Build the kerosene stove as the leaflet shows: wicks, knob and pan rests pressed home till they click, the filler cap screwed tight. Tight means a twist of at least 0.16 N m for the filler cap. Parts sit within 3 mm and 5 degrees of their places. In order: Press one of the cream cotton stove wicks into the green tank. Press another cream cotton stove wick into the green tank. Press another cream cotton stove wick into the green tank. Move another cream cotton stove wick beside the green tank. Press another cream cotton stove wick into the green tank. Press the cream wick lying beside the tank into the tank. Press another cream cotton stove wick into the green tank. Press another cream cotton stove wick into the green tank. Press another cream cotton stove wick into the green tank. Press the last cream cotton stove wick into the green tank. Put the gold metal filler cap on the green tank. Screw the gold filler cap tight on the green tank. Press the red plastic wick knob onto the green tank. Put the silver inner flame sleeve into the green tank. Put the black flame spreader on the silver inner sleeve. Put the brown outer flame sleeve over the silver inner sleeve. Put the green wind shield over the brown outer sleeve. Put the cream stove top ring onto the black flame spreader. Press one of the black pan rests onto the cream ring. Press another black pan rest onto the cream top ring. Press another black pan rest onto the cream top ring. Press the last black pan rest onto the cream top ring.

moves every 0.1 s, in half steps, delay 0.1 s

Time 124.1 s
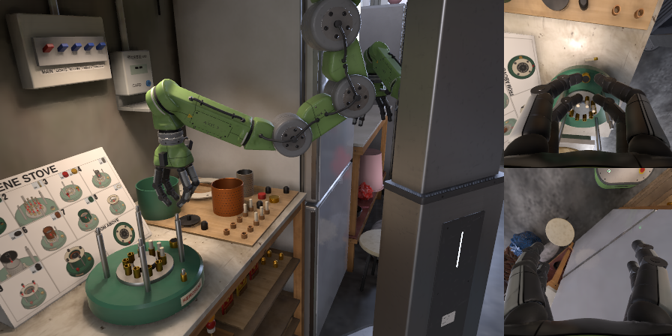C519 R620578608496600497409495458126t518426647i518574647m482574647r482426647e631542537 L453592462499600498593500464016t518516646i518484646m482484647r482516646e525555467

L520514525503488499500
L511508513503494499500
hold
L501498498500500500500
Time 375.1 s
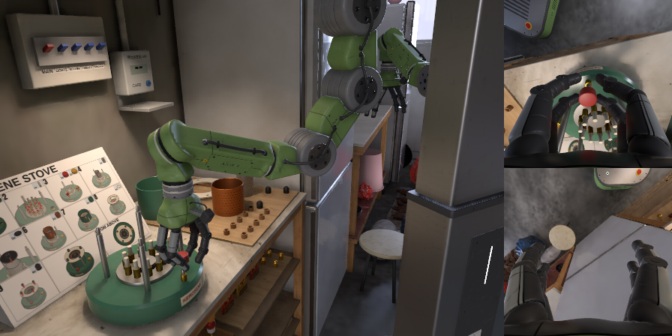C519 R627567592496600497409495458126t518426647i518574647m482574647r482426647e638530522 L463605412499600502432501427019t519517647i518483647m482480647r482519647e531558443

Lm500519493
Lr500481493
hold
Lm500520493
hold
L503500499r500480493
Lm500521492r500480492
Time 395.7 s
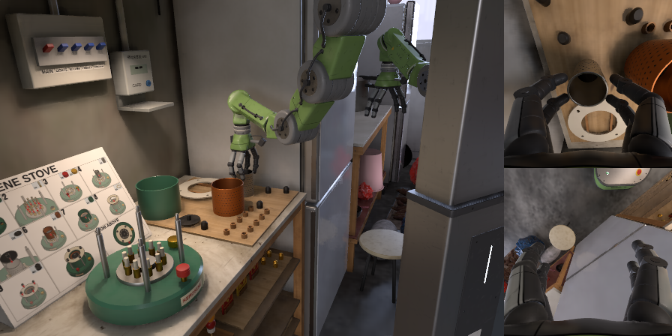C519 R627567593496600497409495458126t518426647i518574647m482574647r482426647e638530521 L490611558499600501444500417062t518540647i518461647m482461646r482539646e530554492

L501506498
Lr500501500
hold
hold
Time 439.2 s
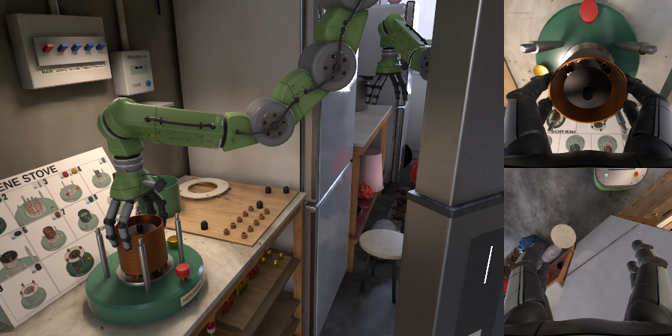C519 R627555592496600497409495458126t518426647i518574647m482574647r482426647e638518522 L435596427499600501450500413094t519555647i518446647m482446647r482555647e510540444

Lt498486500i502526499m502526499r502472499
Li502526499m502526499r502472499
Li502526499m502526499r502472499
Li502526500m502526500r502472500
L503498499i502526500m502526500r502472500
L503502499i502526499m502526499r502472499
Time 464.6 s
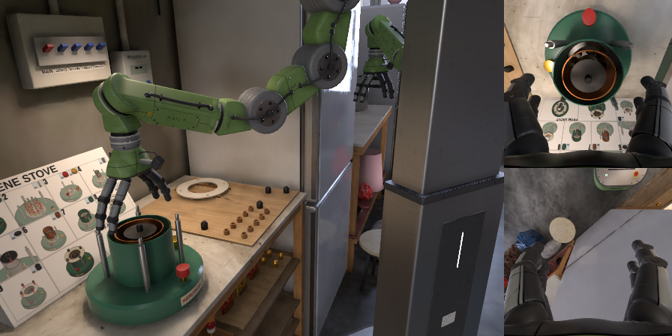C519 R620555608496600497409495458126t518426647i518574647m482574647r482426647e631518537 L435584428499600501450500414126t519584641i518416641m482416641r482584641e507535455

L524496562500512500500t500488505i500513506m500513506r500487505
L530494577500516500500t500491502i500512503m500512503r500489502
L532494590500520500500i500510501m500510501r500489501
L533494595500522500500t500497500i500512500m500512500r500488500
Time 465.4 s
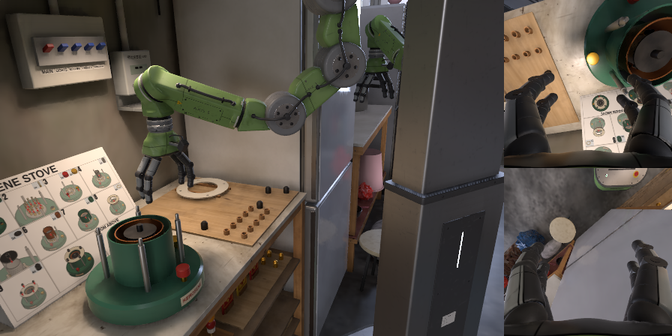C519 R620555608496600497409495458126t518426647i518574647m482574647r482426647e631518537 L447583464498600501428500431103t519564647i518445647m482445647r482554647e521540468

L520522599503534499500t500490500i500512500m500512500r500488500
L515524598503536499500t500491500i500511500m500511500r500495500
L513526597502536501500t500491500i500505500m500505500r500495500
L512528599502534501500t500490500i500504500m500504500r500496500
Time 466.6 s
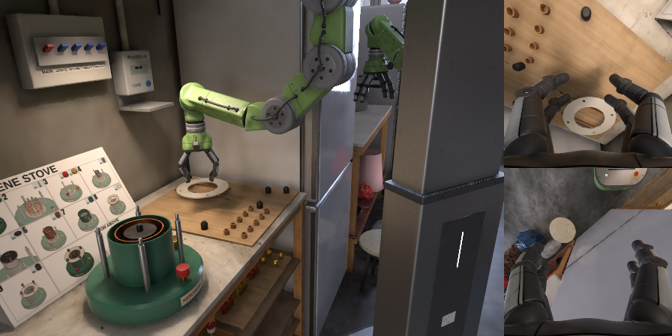C519 R620555608496600497409495458126t518426647i518574647m482574647r482426647e631518537 L456601528501600501400501503060t518539646i518463646m482463646r482537646e520543487

L526528596504536500500
L527528594503536502500
L528528592502536501500
L525528590502536501500
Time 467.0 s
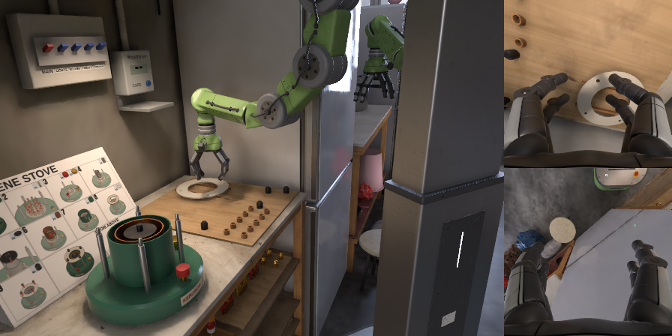C519 R620555608496600497409495458126t518426647i518574647m482574647r482426647e631518537 L461607546501600501403501526060t518538646i518462646m482462646r482538646e518542495

L519536571503528499500
L513544546504518500500
L506542522503508502500
L502532504
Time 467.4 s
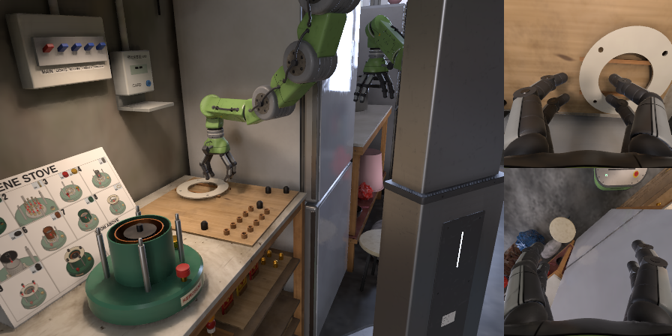C519 R620555608496600497409495458126t518426647i518574647m482574647r482426647e631518537 L466616562502600501411501546060t518538646i518462646m482462646r482538646e515538506

L500516496
L498504496
hold
hold
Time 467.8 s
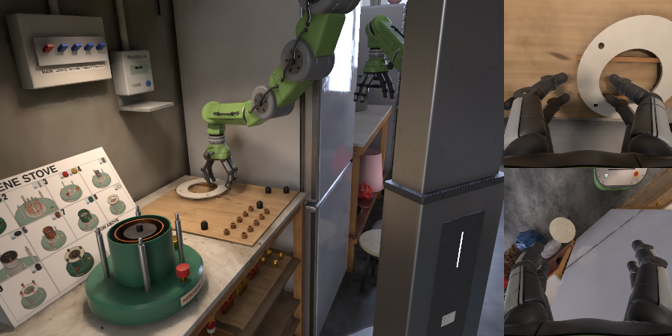C519 R620555608496600497409495458126t518426647i518574647m482574647r482426647e631518537 L465620562501600501411500546060t518538646i518462646m482462646r482538646e515538506

hold
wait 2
L500498496
hold
L501498498
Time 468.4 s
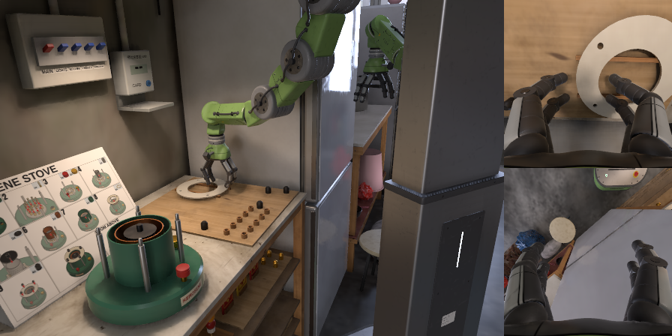C519 R620555608496600497409495458126t518426647i518574647m482574647r482426647e631518537 L465620562501600502411500546060t518538646i518462646m482462646r482538646e515538506

hold
hold
L500508500t500498500i500503500m500503500r500497500
L502518501t500491499i500512498m500512498r500487498
L503524499t500498500i500503500m500503500r500497500
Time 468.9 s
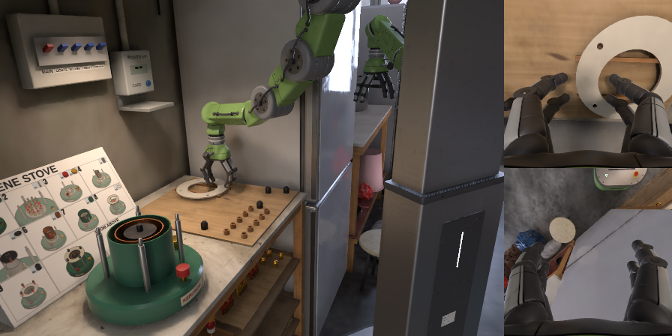C519 R620555608496600497409495458126t518426647i518574647m482574647r482426647e631518537 L465621562501600502411500546057t518537646i518464646m482464646r482536646e514538507

L501526498i500499501m500498501r500502501
L499520497m500495501r500505501
L501514498
L502508497i500499500
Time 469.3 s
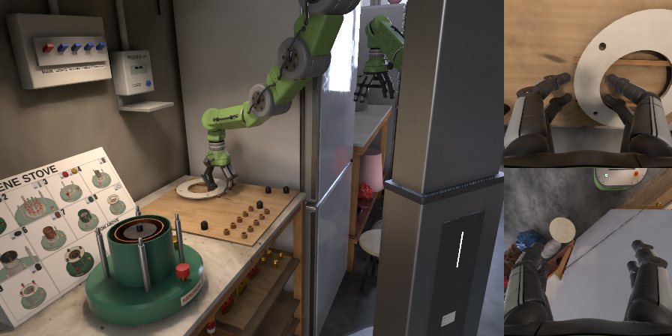C519 R620555608496600497409495458126t518426647i518574647m482574647r482426647e631518537 L465626563501600501411500546054t518535646i518466647m482465647r482535647e513537508

L501504498
hold
hold
hold
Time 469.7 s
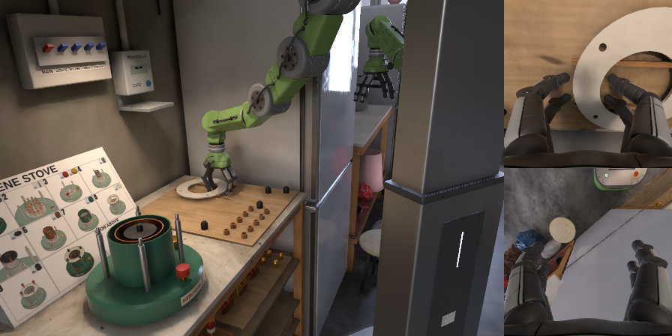C519 R620555608496600497409495458126t518426647i518574647m482574647r482426647e631518537 L465627562501600502411500546055t518535646i518465647m482464647r482535647e513537508

Lt500495500i500506500m500506500r500494500
Lt500489500i500511500m500511500r500489500
Lt500488500i500512500m500512500r500488500
Lt500497500i500505499m500505499r500495499
Lt500492497i500516495m500515495r500485495
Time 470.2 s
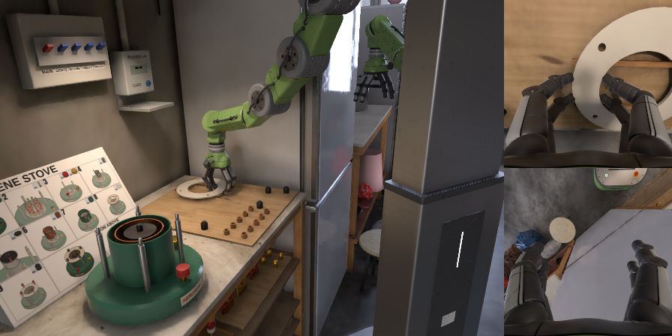C519 R620555608496600497409495458126t518426647i518574647m482574647r482426647e631518537 L465627562501600502411500546039t518527647i518472647m482472647r482528647e513537508

Lt500483493i500528489m500527489r500473489
Lt500479492i500531487m500531488r500468487
Lm500529488
Lr500470488
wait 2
L501494498
L501490498
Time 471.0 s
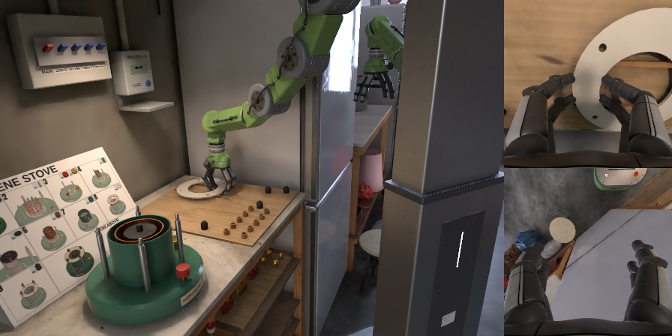C519 R620555608496600497409495458126t518426647i518574647m482574647r482426647e631518537 L465627562501600502411500546036t518526646i518474646m482474646r482526646e513537508

L501488498
L500484500
L501482498500500500500
L502482497
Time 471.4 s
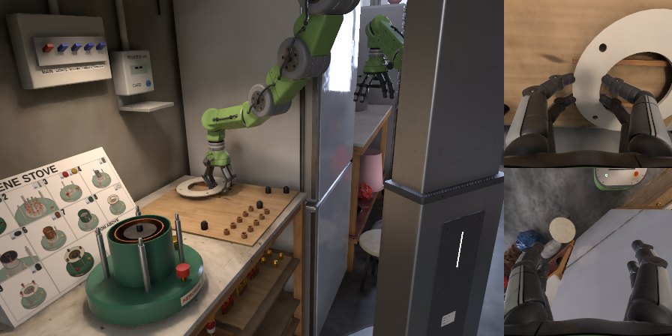C519 R620555608496600497409495458126t518426647i518574647m482574647r482426647e631518537 L465625563501600502411501546036t518526646i518474646m482474646r482526646e513537508

L502486497
hold
hold
hold
L502486492
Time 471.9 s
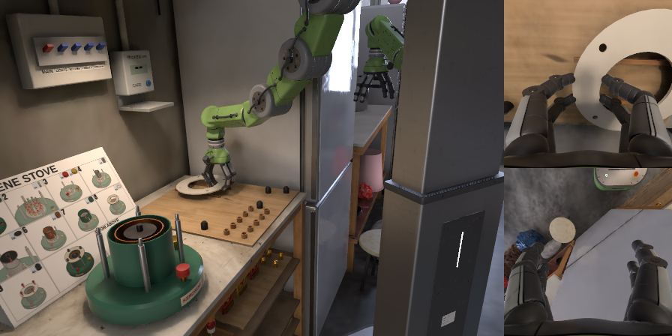C519 R620555608496600497409495458126t518426647i518574647m482574647r482426647e631518537 L465623562502600501411501546036t518526646i518474646m482474646r482526646e513537507

L501474482
R502498497 L499464469
L501458459
L498456448
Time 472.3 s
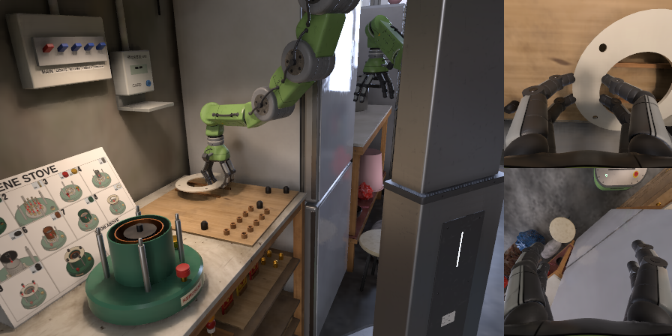C519 R620555608496600497409495458126t518426647i518574647m482574647r482426647e631518537 L465618558502600502411501546036t518526646i518474646m482474646r482526646e517541501

L495460440
L496464435
L496466435
L496468435
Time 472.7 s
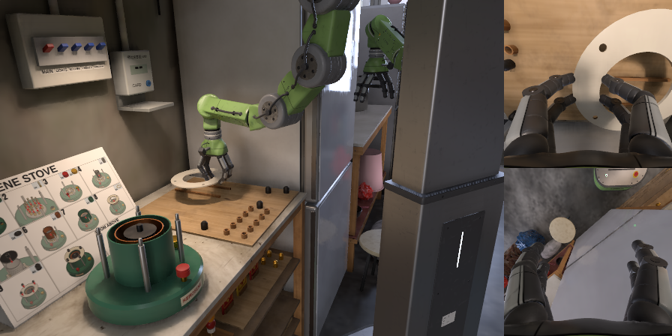C519 R620555608496600497409495458126t518426647i518574647m482574647r482426647e631518537 L464610545501600502411500546036t518526646i518474646m482474645r482526646e521543492

L497468434
L497466434
L495466433
L495466433
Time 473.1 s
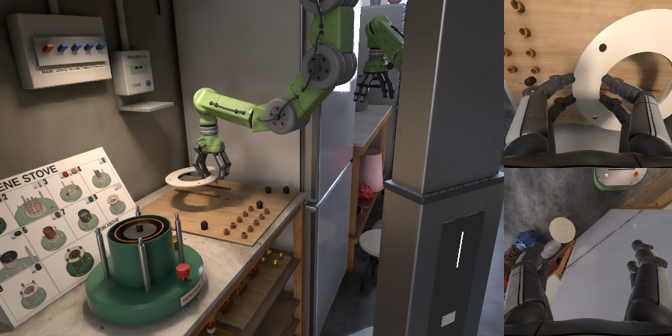C519 R620555608496600497409495458126t518426647i518574647m482574647r482426647e631518537 L463603531501600502411500546036t518526646i518474646m482474645r482526646e525544484

L494468434
L494468434
L494468434
L495468433
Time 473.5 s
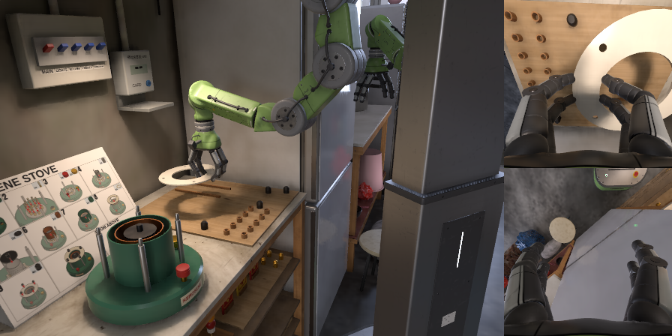C519 R620555608496600497409495458126t518426647i518574647m482574647r482426647e631518537 L462596517501600502411500546036t518526646i518474646m482474645r482526646e528544479

L493472432
L494476430
L494478430
L494478430
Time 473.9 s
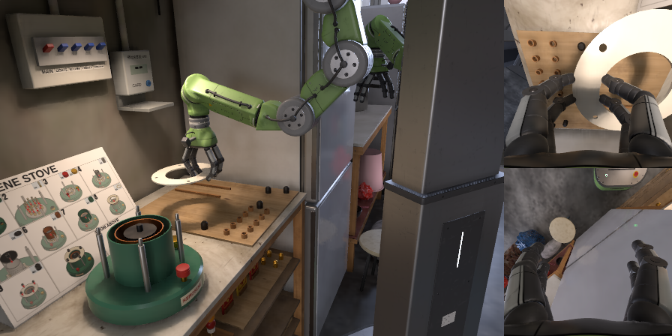C519 R620555608496600497409495458126t518426647i518574647m482574647r482426647e631518537 L460591505501600502411500546036t518526646i518474646m482474645r482526646e530543476

L492480429499502502500
L491482428
L492482429
L492482429
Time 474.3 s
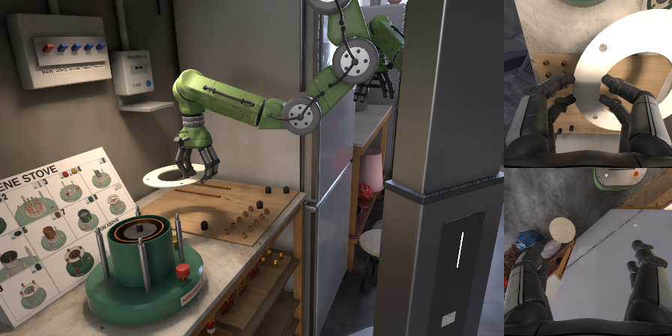C519 R620555608496600497409495458126t518426647i518574647m482574647r482426647e631518537 L458587488501600502412500547036t518526646i518474646m482474645r482526646e532541472

L494484430
L495484437
L495484449t501479492i499529489m499528490r499470488
L499488462
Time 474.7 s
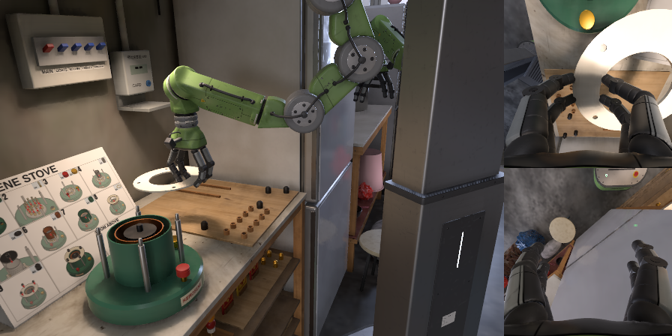C519 R620555608496600497409495458126t518426647i518574647m482574647r482426647e631518537 L456584474501600502412500547036t518526646i518474646m482474645r482526646e532539470

L499492474
L501496487
hold
hold
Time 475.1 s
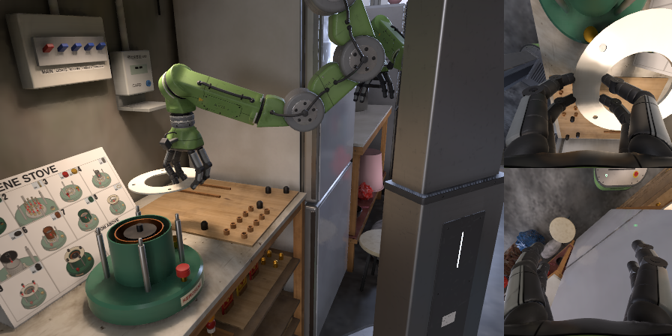C519 R620555608496600497409495458126t518426647i518574647m482574647r482426647e631518537 L456583469501600502412500547036t519526646i518474646m482474646r482526646e531538469

L501496487
L498496471
L497496457
L495496449
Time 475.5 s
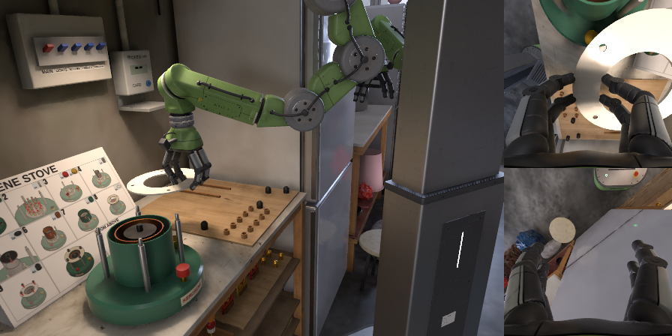C519 R620555608496600497409495458126t518426647i518574647m482574647r482426647e631518537 L455583466501600501412500547036t519526646i518474646m482474646r482526646e531538468

L494498441
L494498434
L493496432
L493496432
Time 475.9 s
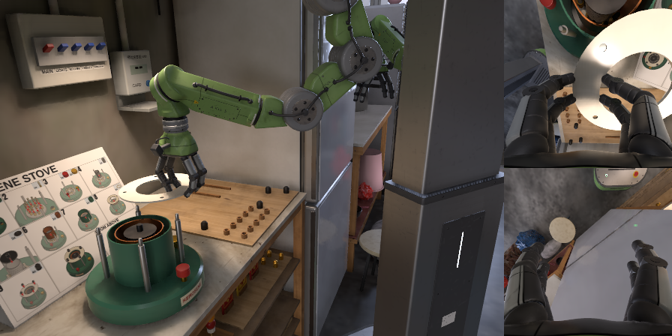C519 R620555608496600497409495458126t518426647i518574647m482574647r482426647e631518537 L454583453501600502412500547036t519526646i518474646m482474646r482526646e528537465

L493496432
L495496433
L497498434
L499500433
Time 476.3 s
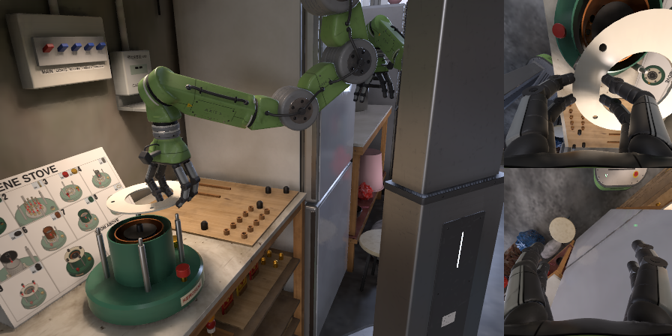C519 R620555608496600497409495458126t518426647i518574647m482574647r482426647e631518537 L452583438501600502412500547036t519526646i518474646m482474646r482526646e524536461

L499498433
L500498436
L502498441
L501500450
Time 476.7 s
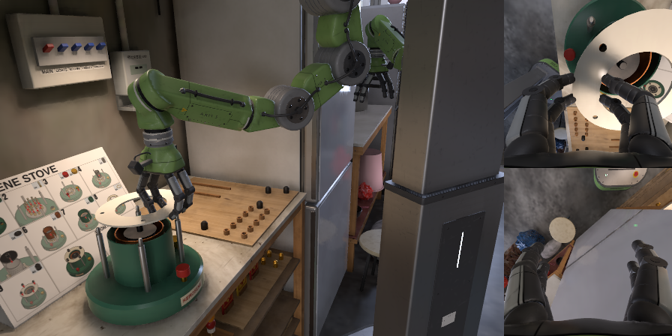C519 R620555608496600497409495458126t518426647i518574647m482574647r482426647e631518537 L451583424502600502412500547036t519526646i518474646m482474646r482526646e520534456

L501504470
L502510488
L503506495
hold
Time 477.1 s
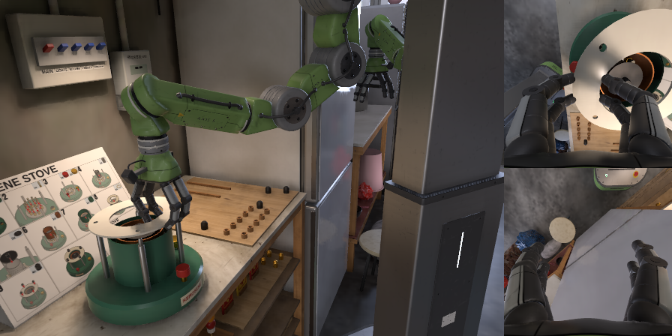C519 R620555608496600497409495458126t518426647i518574647m482574647r482426647e631518537 L451585419502600502412501547036t519526646i518474646m482474646r482526646e519534454

hold
hold
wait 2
L504498500
hold
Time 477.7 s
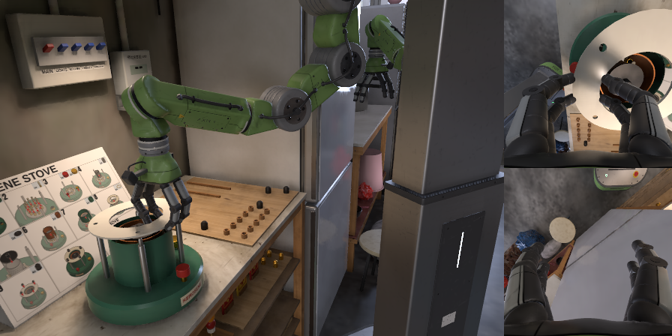C519 R620555608496600497409495458126t518426647i518574647m482574647r482426647e631518537 L451585419501600501412501547036t519526646i518474646m482474646r482526646e519535455

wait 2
L504500500
L504504500
L504506500
L503506499
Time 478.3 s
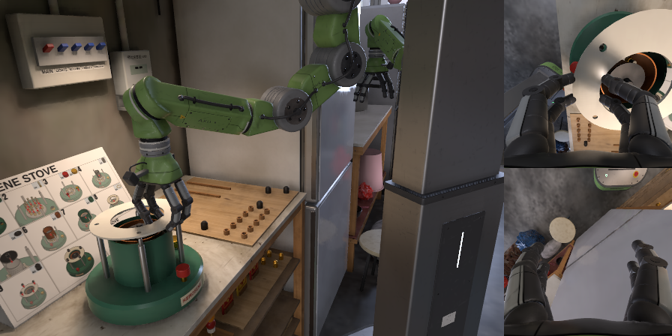C519 R620555608496600497409495458126t518426647i518574647m482574647r482426647e631518537 L452586419501600501412501547035t519526646i518474646m482474646r482526646e520535455

L503506499
L503504499
hold
hold
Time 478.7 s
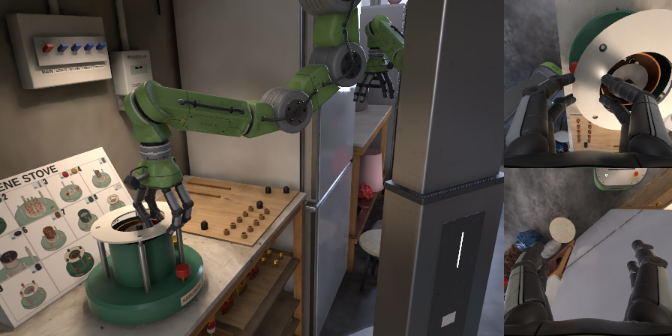C519 R620555608496600497409495458126t518426647i518574647m482574647r482426647e631518537 L452588419501600501412501547035t519526646i518475646m482474646r482526646e520536455

hold
L503500499
L501504498
L500506500
L502504501
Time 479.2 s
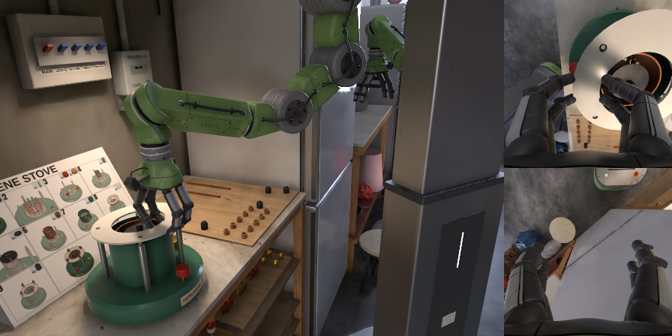C519 R620555608496600497409495458126t518426647i518574647m482574647r482426647e631518537 L451589419501600501412501547035t519526646i518475646m482474646r482526646e520536455

hold
L503498499
hold
hold
L503502499
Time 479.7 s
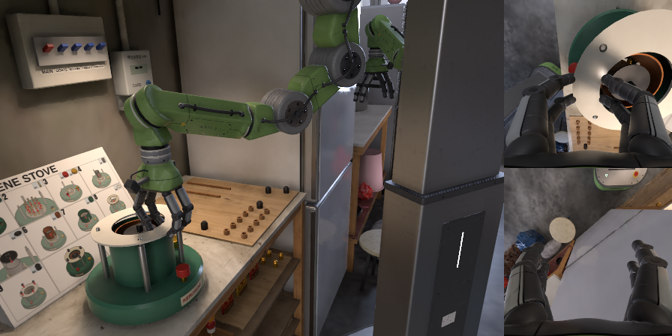C519 R620555608496600497409495458126t518426647i518574647m482574647r482426647e631518537 L451589419501600501412501547035t519526646i518475646m482474646r482526646e520536455

L503506499
L503506499
L503504499
L503502499
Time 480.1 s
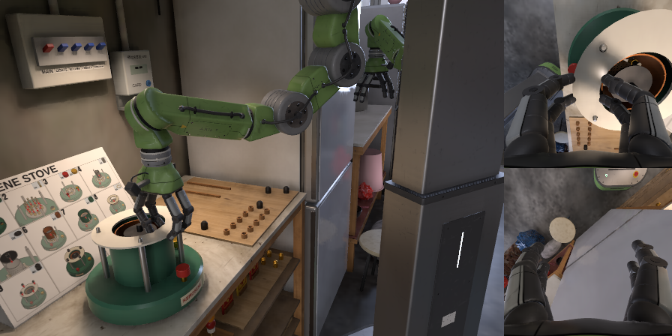C519 R620555608496600497409495458126t518426647i518574647m482574647r482426647e631518537 L451591419501600501412500547035t519526645i518474646m482474646r482526646e520537455

hold
hold
L503500499500502500500t500484495i500522493m500522493r500477492
Lt500495498i500508498m500508498r500492498
Lt500501500i500499500m500499500r500501500
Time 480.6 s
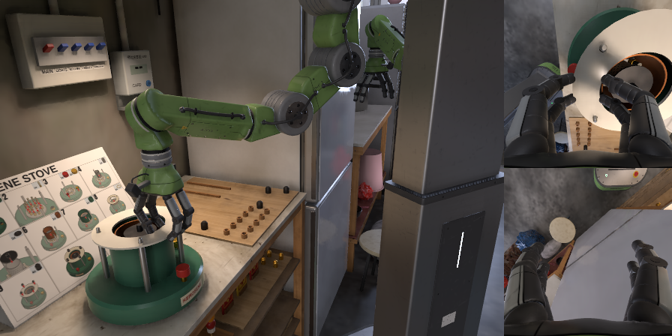C519 R620555608496600497409495458126t518426647i518574647m482574647r482426647e631518537 L451591419501600502412500547035t519526645i518474646m482474646r482526646e520537455

Lt500501500m500499500r500501500
Lt500502500i500499500m500499500r500502500
Lt500502500i500499500m500499500r500502500
Lt500506500i500495500m500495500r500506500
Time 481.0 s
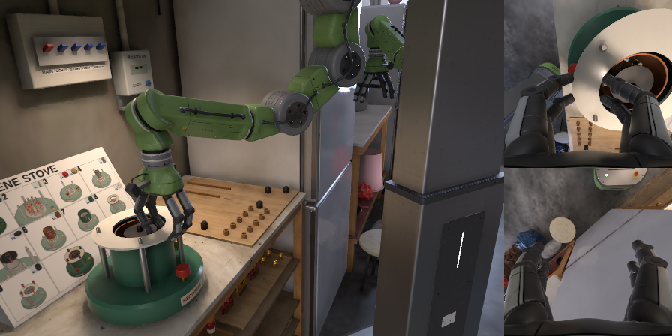C519 R620555608496600497409495458126t518426647i518574647m482574647r482426647e631518537 L451591419501600502412500548041t519528646i518471646m482471646r482528646e520537455

Lt500505501i500494500m500494500r500507501
Lr500508501
hold
Lt500501500
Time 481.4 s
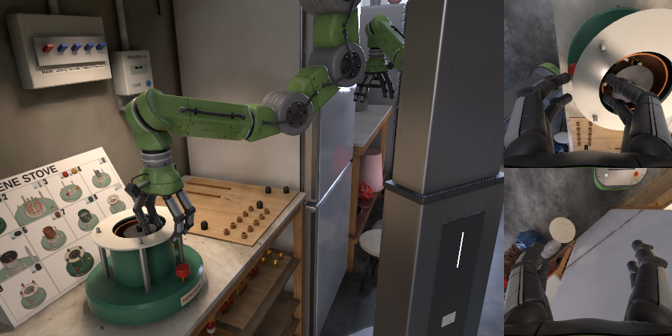C519 R620555608496600497409495458126t518426647i518574647m482574647r482426647e631518537 L452591419501600502412500548052t519534646i518466646m482466646r482536647e520537455

Lr500499500
hold
Lr500498500
hold
L503496499
L503488499
L503478499
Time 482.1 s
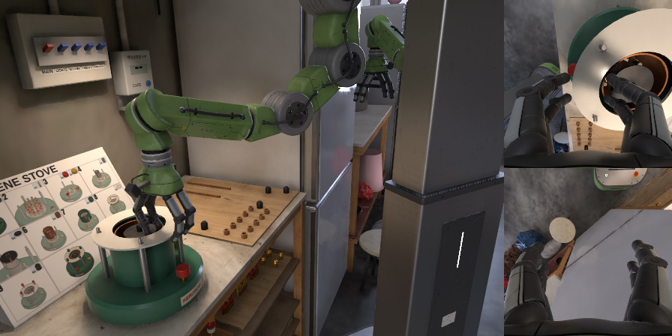C519 R620555608496600497409495458126t518426647i518574647m482574647r482426647e631518537 L452591419501600501412500548053t519534646i518466646m482466646r482535647e520537455

L503472499
L503470499
L503476499
L501482498
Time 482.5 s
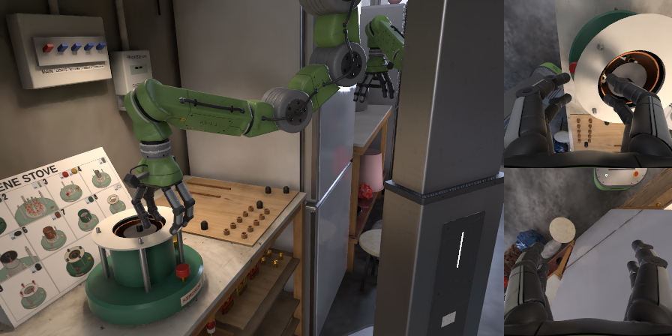C519 R620555608496600497409495458126t518426647i518574647m482574647r482426647e631518537 L452585419501600501412500548053t519534646i518466646m482466646r482535647e520535455

L501490498
hold
hold
L499500518t500498500i500502500m500502500r500497500
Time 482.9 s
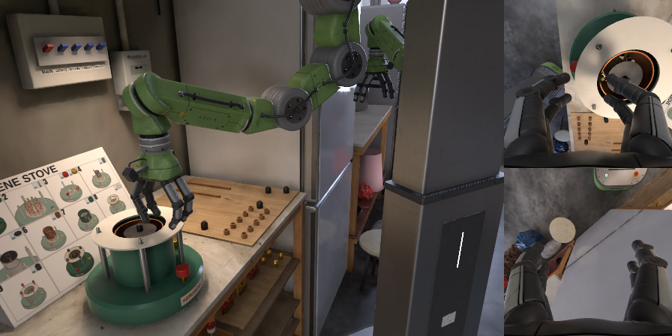C519 R620555608496600497409495458126t518426647i518574647m482574647r482426647e631518537 L451584419501600501412500548053t519534646i518466646m482466646r482535647e519534455

L498498540t500495500i500504500m500504500r500495500
L495498562m500504500r500495500
L493498577t500495500i500504500m500504500r500495500
L493502588t500496500i500504500m500504500r500495500
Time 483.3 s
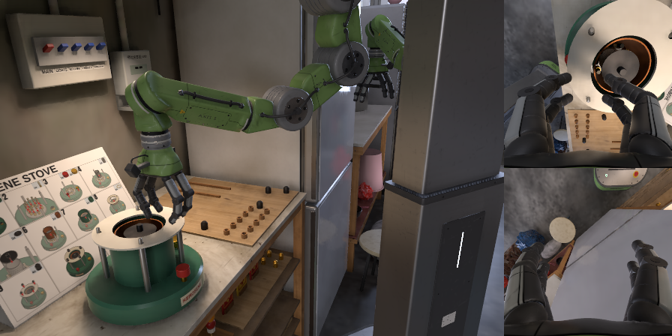C519 R620555608496600497409495458126t518426647i518574647m482574647r482426647e631518537 L450584427501600501412500548046t519530646i518468646m482468646r482531647e521535458

L493502593t500497500i500504500m500504500
L495508596t500497500i500504500m500504500r500495499
L501514599t500491498i500513497m500513497r500486496
L504518597t500499500i500502500m500502500r500497500
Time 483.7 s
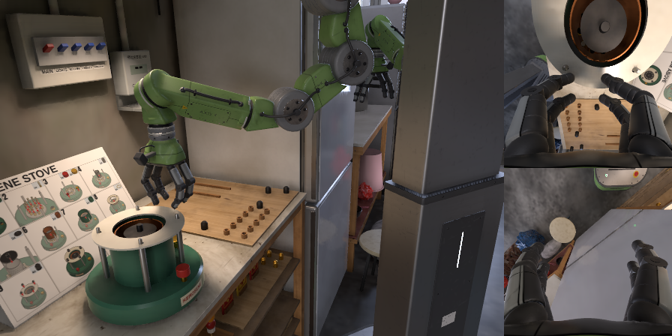C519 R620555608496600497409495458126t518426647i518574647m482574647r482426647e631518537 L449585447501600501412501548037t519526646i518473646m482473646r482526647e523537464

L504520594t500503501i500498501m500498501r500504501
L509528593
L513534590
L522550579
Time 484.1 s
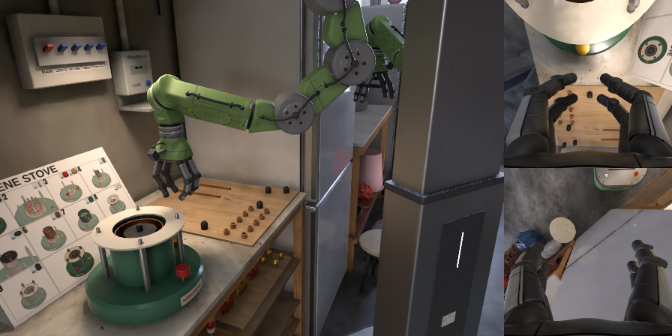C519 R620555608496600497409495458126t518426647i518574647m482574647r482426647e631518537 L450591470501600501412501548035t519526647i518475646m482475646r482525646e527541470

L528562569
L531570559
L529572551
L521572535
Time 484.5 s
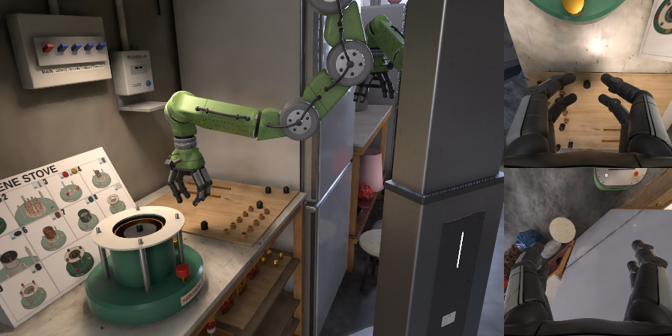C519 R620555608496600497409495458126t518426647i518574647m482574647r482426647e631518537 L455605485502600501412501548036t519526647i518475646m482474647r482526646e532546472

L511566518
L504552505
L501534498
L502516497
